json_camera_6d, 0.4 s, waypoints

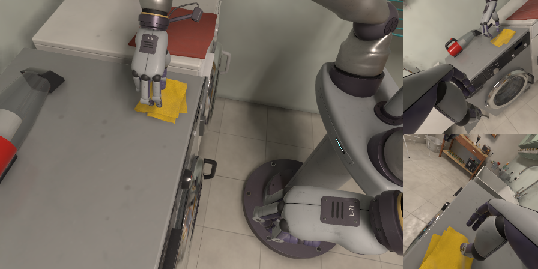R -106 -101 661, -5 56 83, -19 81 -56, 41, tips 17 23 137, 25 80 138, 6 80 137, -11 30 88. L 141 144 427, -6 55 83, 95 27 -12, 40, tips 17 -23 137, 25 -80 138, 6 -80 138, -11 -31 88. Camera 574, 5 -56 -83
{"right": {"position": [-0.106, -0.101, 0.661], "rotation": [0.980, 0.185, -0.067, -0.191, 0.809, -0.556], "gripper": 0.041, "thumb": [0.017, 0.023, 0.137], "index": [0.025, 0.080, 0.138], "middle": [0.006, 0.080, 0.137], "ring": [-0.011, 0.030, 0.088]}, "left": {"position": [0.141, 0.144, 0.427], "rotation": [0.294, -0.786, 0.544, 0.954, 0.275, -0.119], "gripper": 0.040, "thumb": [0.017, -0.023, 0.137], "index": [0.025, -0.080, 0.138], "middle": [0.006, -0.080, 0.138], "ring": [-0.011, -0.031, 0.088]}}

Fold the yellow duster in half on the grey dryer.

{"right": {"position": [-0.098, -0.136, 0.681], "rotation": [0.985, 0.160, -0.062, -0.154, 0.665, -0.731], "gripper": 0.033, "thumb": [0.017, 0.026, 0.137], "index": [0.025, 0.078, 0.138], "middle": [0.005, 0.078, 0.137], "ring": [-0.011, 0.032, 0.088]}, "left": {"position": [0.141, 0.144, 0.427], "rotation": [0.294, -0.786, 0.544, 0.954, 0.275, -0.119], "gripper": 0.041, "thumb": [0.017, -0.022, 0.136], "index": [0.025, -0.080, 0.138], "middle": [0.005, -0.080, 0.137], "ring": [-0.011, -0.031, 0.088]}}
